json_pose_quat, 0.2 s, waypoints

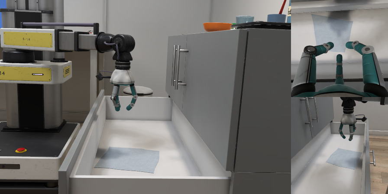R 365 503 506, 0 0 -100, -84 54 -1, 37, tips 0 -26 147, 24 14 147, -23 13 147. Camera 1516 519 765, -98 7 -19, 6 100 4
{"arm": {"position": [0.365, 0.503, 0.506], "rotation": [0.001, -0.480, 0.877, -0.003], "gripper": 0.037, "thumb": [0.000, -0.026, 0.147], "index": [0.024, 0.014, 0.147], "middle": [-0.023, 0.013, 0.147]}}

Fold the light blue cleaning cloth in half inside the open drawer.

{"arm": {"position": [0.400, 0.528, 0.506], "rotation": [0.001, -0.440, 0.898, -0.003], "gripper": 0.033, "thumb": [0.000, -0.022, 0.146], "index": [0.019, 0.011, 0.145], "middle": [-0.018, 0.010, 0.145]}}
